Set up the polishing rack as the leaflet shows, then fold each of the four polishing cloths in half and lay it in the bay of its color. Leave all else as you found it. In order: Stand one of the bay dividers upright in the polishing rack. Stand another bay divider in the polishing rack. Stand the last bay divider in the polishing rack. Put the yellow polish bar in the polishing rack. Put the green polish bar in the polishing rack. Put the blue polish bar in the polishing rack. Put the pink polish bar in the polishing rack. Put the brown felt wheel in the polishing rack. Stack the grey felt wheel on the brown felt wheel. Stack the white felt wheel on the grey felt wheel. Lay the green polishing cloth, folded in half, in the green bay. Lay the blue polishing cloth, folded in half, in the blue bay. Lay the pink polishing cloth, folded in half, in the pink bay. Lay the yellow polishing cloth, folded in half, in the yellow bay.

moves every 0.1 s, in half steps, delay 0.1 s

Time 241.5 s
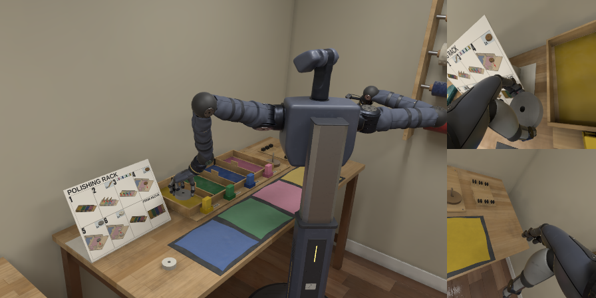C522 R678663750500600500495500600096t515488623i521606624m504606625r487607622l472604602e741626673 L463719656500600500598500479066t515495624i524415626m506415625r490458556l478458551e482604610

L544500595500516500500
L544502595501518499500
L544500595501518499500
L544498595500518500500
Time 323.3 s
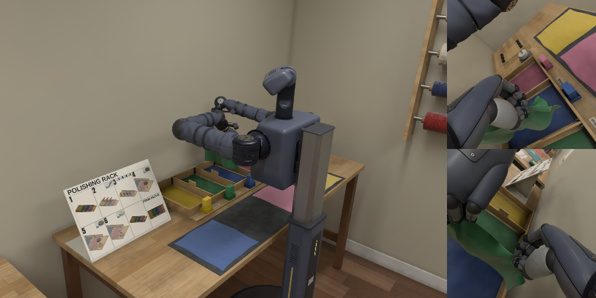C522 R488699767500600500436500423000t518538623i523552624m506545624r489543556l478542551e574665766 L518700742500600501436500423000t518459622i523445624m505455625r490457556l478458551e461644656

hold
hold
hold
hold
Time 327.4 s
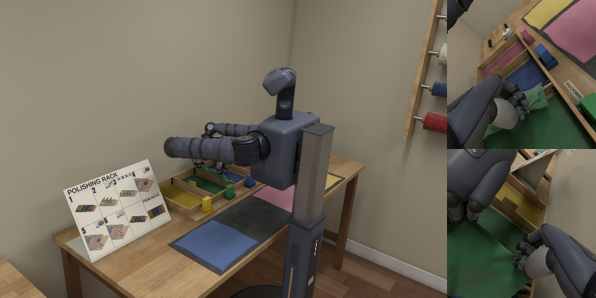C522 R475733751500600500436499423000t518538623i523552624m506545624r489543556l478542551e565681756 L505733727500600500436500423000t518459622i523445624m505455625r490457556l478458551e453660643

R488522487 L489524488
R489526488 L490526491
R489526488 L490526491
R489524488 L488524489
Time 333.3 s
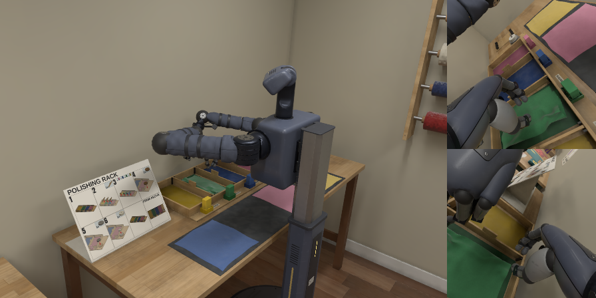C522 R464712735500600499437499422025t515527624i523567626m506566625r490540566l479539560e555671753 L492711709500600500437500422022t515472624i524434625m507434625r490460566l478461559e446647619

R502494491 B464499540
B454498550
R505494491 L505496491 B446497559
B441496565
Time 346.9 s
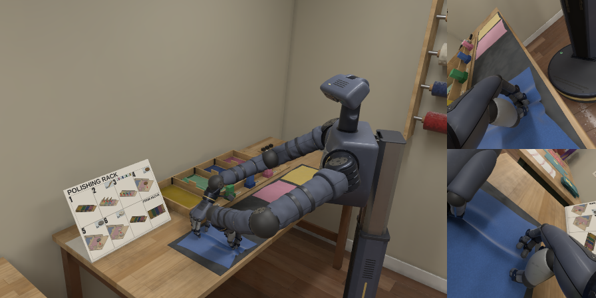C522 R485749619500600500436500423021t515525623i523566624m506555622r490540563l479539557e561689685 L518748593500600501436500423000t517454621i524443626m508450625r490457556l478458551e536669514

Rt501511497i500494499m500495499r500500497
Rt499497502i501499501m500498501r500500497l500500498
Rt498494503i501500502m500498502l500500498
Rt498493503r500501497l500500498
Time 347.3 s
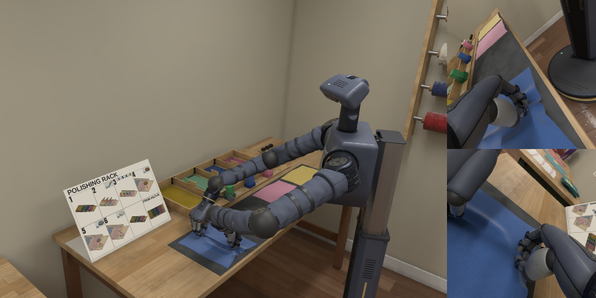C522 R485749618500600499436499423000t518541619i523560623m506552622r490540560l479539555e561689685 L518748593500600501436501423000t518454621i524443626m508449625r490457556l478458551e536669514

Rt498494503i500501501m500499502l500501498
Rt499496502i500500501m500499501r500502499l500501499
Rt499496501r500501501l500501501
Ri501501501m500501501
Rt499495501i501503501m501506501r500499503l500500503
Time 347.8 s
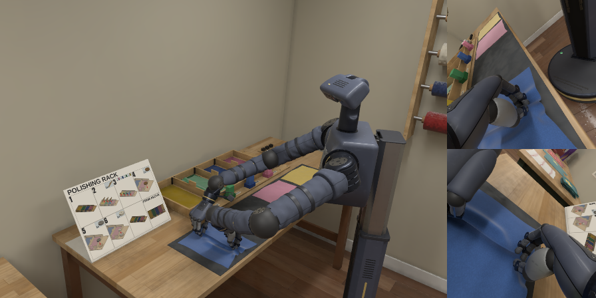C522 R484749618500600499436499423004t516535623i523559624m506550624r490541558l479540553e561689685 L518749593500600501436501423000t518454621i524443626m508449625r490457556l478458551e536669514

Rt499495501i501505501m500512501r500499506l500499503
Rt499495502m500514501l501498504
Rt499494502i501506501m500512501r500500504
Rt499493502i501506501m500510501r500500502l500499502
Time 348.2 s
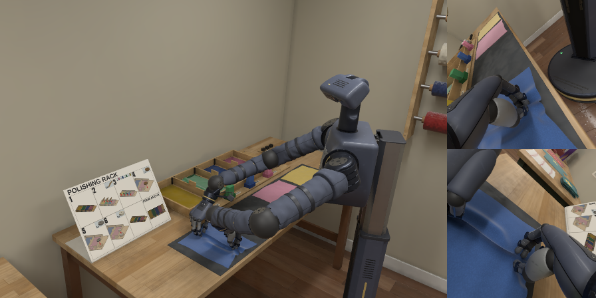C522 R484749618500600499436499423011t515534623i523560624m506560624r490540564l479539557e561689685 L518748593500600501436501423000t518454621i524443626m508449625r490457556l478458551e536669514

R501512501t499492502i501506501r500500502l500500502
Rt499491502m500505501
Rt499491502i500504501
Rt500490502l500501501
Rt500489502i500504501m501501501
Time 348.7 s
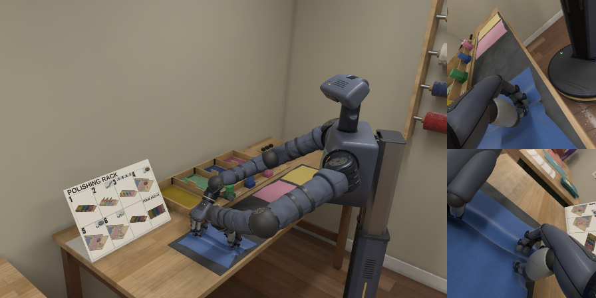C522 R484749618500600499436499423017t515533623i524564625m506567625r490540566l479539560e561689685 L518748593500600501437501423000t518454621i524443626m508449625r490457556l478458551e536669514

Rt500498500i500501500
Rt501505499i500498500m500497499r500500498l500500498
Rt501513496i499494498m499494497r500500497
Rt502521492i498490497m499490496l501500497
R502510504t502519493i499489497m500491497r500500497l501501497
R503510505r500500497
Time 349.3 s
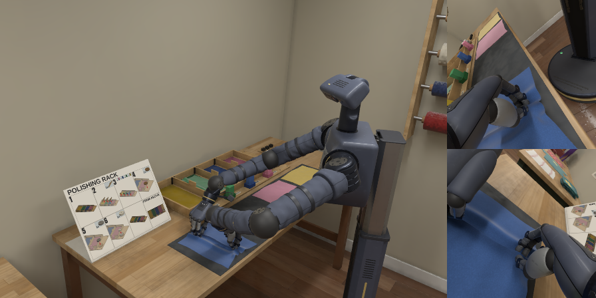C522 R484749618499600499436499423000t516547619i523562624m506560622r490540563l479539557e561689685 L518749593500600501436501423000t518454621i524443626m508449625r490457556l478458551e536669514

Ri499491498m500495499l500500498
R502512504t501509496i498490497m500494498r500500497l500500498
Rt501510496i498489497m499493498l500500498
Ri499489497r500500497l500501498
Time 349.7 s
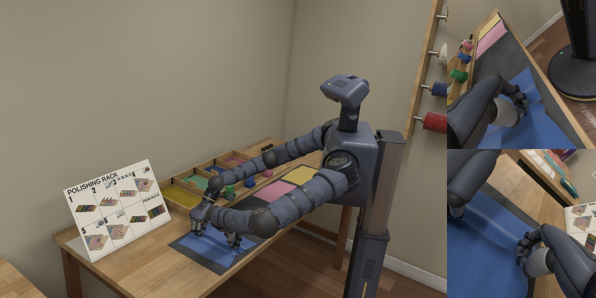C522 R484749618499600499436499423000t517547620i523561624m506560623r491540560l479540554e561689685 L518748593500600501436501423000t518454621i524443626m508449625r490457556l478458551e536669514

Rt501511495l500501498
Rt501512495i499488496m500492497r499501498l500501498
hold
R504512504l500501499
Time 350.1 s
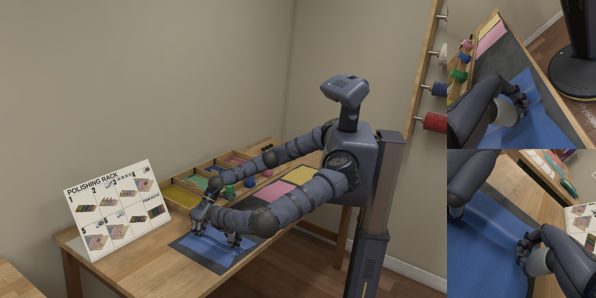C522 R484749618499600499436499423000t517547620i524561625m506559624r490541557l479541552e561689685 L518749593500600501436501423000t518454621i524443626m508449625r490457556l478458551e536669514

Rr500501499
Ri498487496m500492496
Rr500501499
Rr500502499
Rt500513494
R501500501500500500500
R503500503501500499500
R503502503
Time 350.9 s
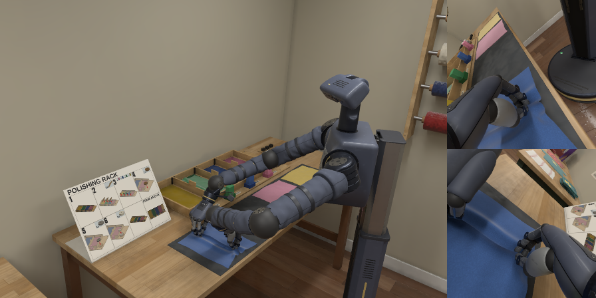C522 R485748618499600499436498424000t518547620i524560625m506559624r490543556l478542551e561689685 L518749593500600501436501423000t518454621i524443626m508449625r490457556l478458551e536669514

hold
R501502501
hold
Rm499492497
R500502503t500510495i498489496m499494497r500500501
R502502504t499498500i499496498m500500499r500499502l501499503
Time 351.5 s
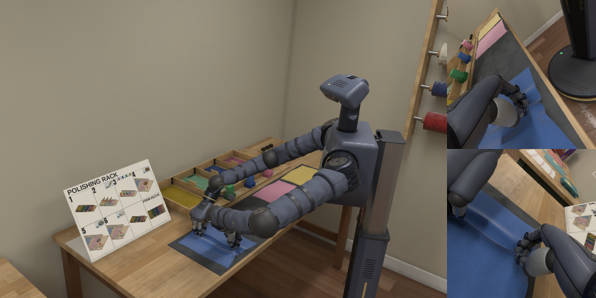C522 R485749618500600499436499423000t518547620i524560625m506558623r490543556l478542551e561689686 L518749593500600501436501423000t518454621i524443626m508449625r490457556l478458551e536669514

R503502505t498484504i500505500m501509502r500499505l501497505
R503502508t497479504i500508500m501511502r500498505l500498504
Rt498479503i500509501m501511502l500499503
Rt499488501i500507501m500505501r500500502
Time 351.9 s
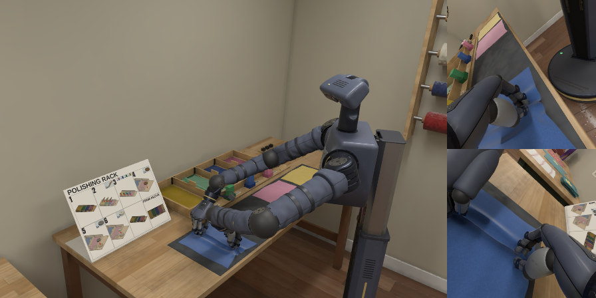C522 R486749620500600499436499423012t516536623i524563624m506564624r490542560l479539555e562690687 L518749593500600501436501423000t518454621i524443626m508449625r490457556l478458551e536669514

Rt499492501i500502501m500501501r500500502l500500502
R500502500t500495501
Rr500500502l500500502
Rr500500502
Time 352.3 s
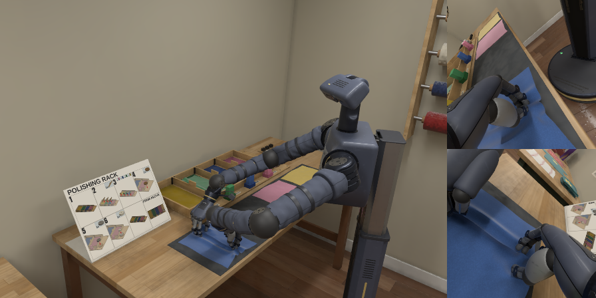C522 R486748620500600499436499423028t515524624i524568626m506568626r490541564l478539558e562690687 L518749593500600501436501423000t518454621i524443626m508449625r490457556l478458551e536669514

R500504500l500500502
R500506500t500499501i500501500
Rr500499502
R500508500r500499501
Rt500499500
hold
Rt501500500i500499500
hold
Rt501501500
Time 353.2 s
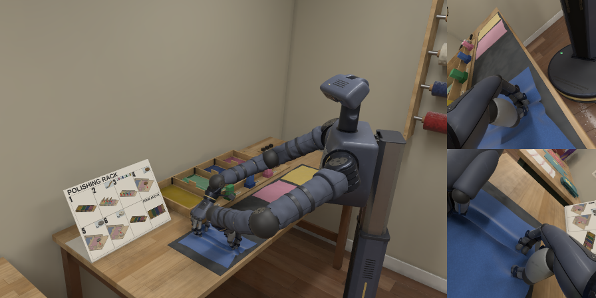C522 R486748620500600499436499423028t515524625i524568626m506568625r490540566l478539560e562690687 L518749593500600501436501423000t518454621i524443626m508449625r490457556l478458551e536669514

hold
Rm500500499
Rt500506500i500494500m500494500
Rm500495500
Rt500507499i500493499m500495500
Rt500502499i500492499m500494500
R500508500i500493500
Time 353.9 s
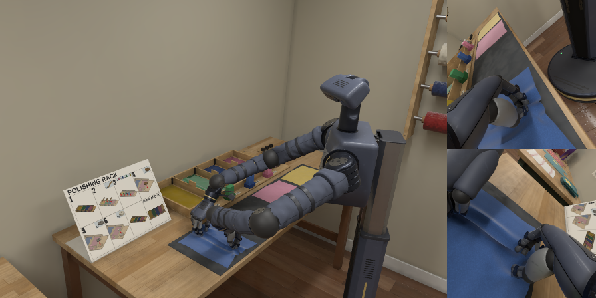C522 R486748620500600500436500423020t515526625i524561625m506561625r490540566l478539560e562690687 L518748593500600501436500423000t518454621i524443626m508449625r490457556l478458551e536669514

Ri500495500m500495500
Ri500494500m500494500
Ri500493500m500494500
R501508501m500494500
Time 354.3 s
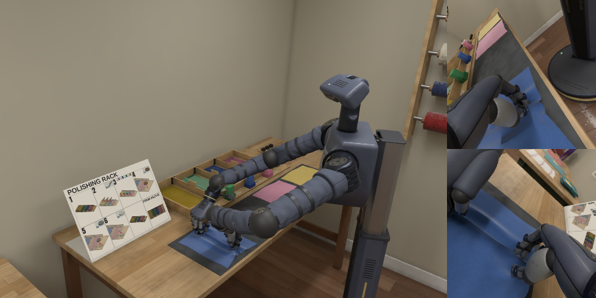C522 R485748619499600499436499423014t515526624i524556627m506555626r490540566l478539560e562690687 L518749593500600501436501423000t518454621i524443626m508449625r490457556l478458551e536669514

Ri500494499m500493499
Ri499498498m500494499
R503510503t501505499i499495498m500497498
Rt502515497i498492497m499494497r500500498l501500498
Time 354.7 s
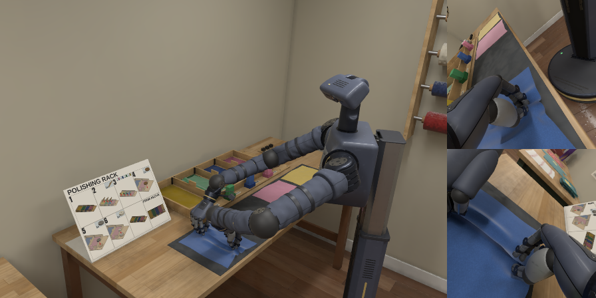C522 R485748619499600499436499423009t514526624i524550625m507550626r490540566l478539560e562690687 L518749593500600501436501423000t518454621i524443626m508449625r490457556l478458551e536669514

Rt503524493i497488496m498491494r500500497
Rt503526491i496488495m499490494l501500497
Ri496489495m499491495r500500497
Rt502520492i496489495m501493497r500500497l500500498
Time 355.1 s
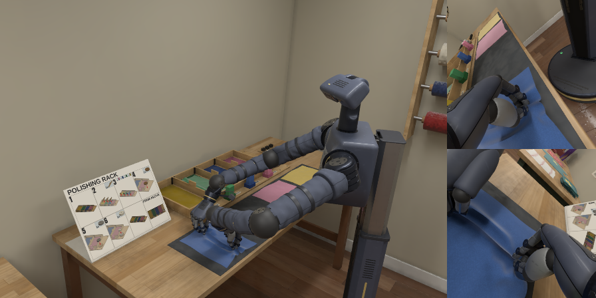C522 R486749619500600499436499423000t515536623i522547624m503544622r490540563l479539557e562690687 L518749593500600501436501423000t518454621i524443626m508449625r490457556l478458551e536669514

Ri498488494l500500498
Rt502521492m499491496r500500497l500500498
Ri494490495l501501498
Rt501521492r500501497l500501498
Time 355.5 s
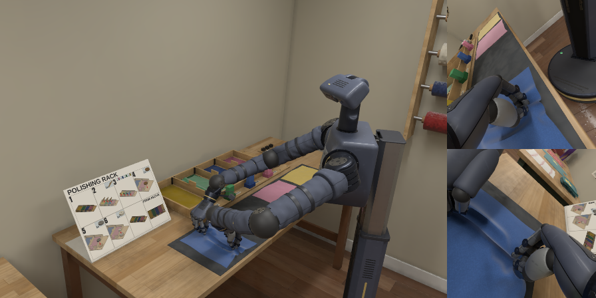C522 R486749620500600499436499423000t517536623i526546624m505544623r490540560l479540555e562690687 L518749593500600501436501423000t518454621i524443626m508449625r490457556l478458551e536669514

R503502500t501522492m499492495l500501498 L500500500
R503498500m498491495l500500498 L500494500
R501492499r499501498l500501498 L500488500
R501484499i496487494 L500482500
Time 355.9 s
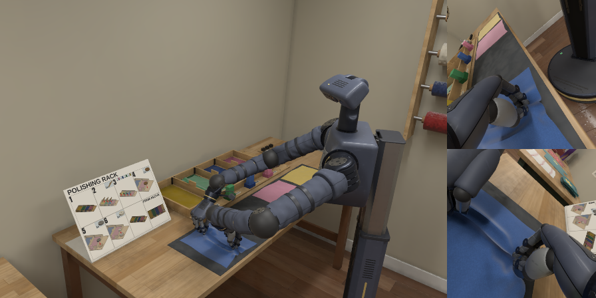C522 R486748620500600499436500423000t517537623i524548625m506544623r490541558l479541552e562690687 L518748593500600501436501423000t518454622i524443626m508450625r490457556l478458551e536669514

R501476499 L500478500
R501472501r500502499 L499474501
R500470500i500485494 L497470503
R499470501 L497468503
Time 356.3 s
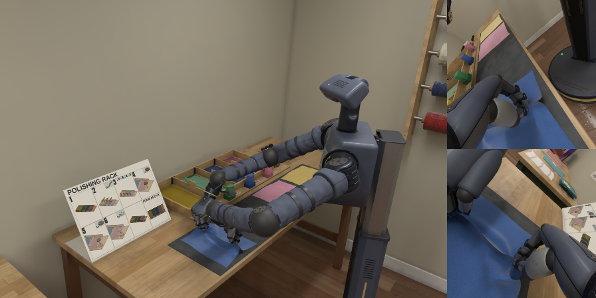C522 R486742620500600499436499423000t517536623i519549625m506543623r490543556l478542551e562688689 L518742593500600501436500423000t518454622i524443626m508450625r490457556l478458551e536666513

R497468500 L501470501
R499468501 L503470500
R500470500t501523490 L503470500
R500474500 L503474500
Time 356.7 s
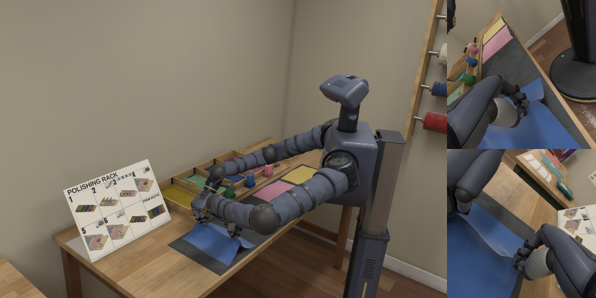C522 R486736620500600499436499423000t517536624i520548625m506543623r490543556l478542551e561686690 L518736593500600501437500423000t518454622i524443626m508450625r490457556l478458551e536664512

R500484500 L503484500e497486497
Ri499487494
R500498500
hold
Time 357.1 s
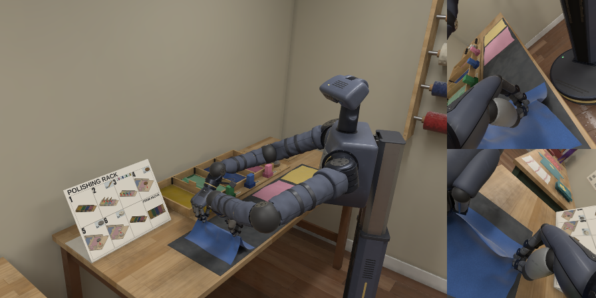C522 R486733620500600499436499423000t518535624i522546624m506542623r490543556l478542551e560685691 L518733593500600501436501423000t518454622i524443626m508450625r490457556l478458551e536661511

Ri496489495
L500500500
hold
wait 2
R501490501 L501490501
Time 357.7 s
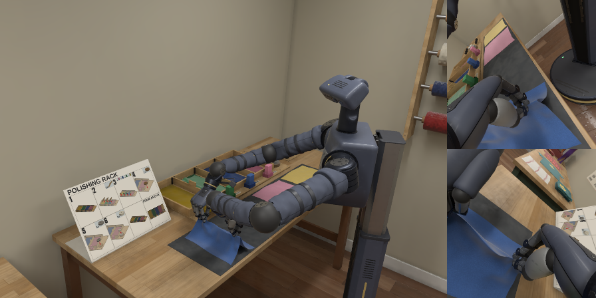C522 R486733620500600499436499423000t518536623i523546624m506541622r490543556l478542551e560685691 L518733593500600501436501423000t518454622i524443626m508450625r490457556l478458551e536661511

R501480501 L500480503
R500466506 L499470504
R500458508500498500500e495474512 L497462506500498500500
R502456510e495474514 L499458510
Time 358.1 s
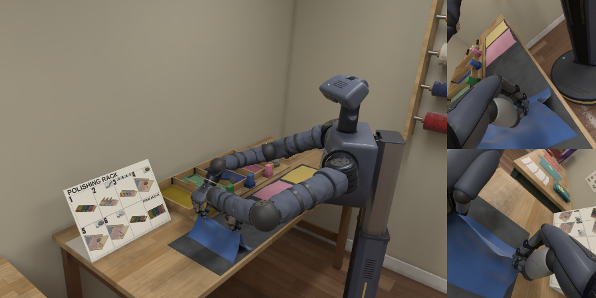C522 R486728620500600499436499423000t518536623i523546624m506541622r490543556l478542551e560683692 L518728594500600501437501423000t518454622i524443626m508450625r490457556l478458551e536660510

R503458511501496499500 L504458514500498500500
R505460512 L507460517500496500500
R501458514500496500500 L504458520500496500500
R501460517500494500500 L506462524500496500500
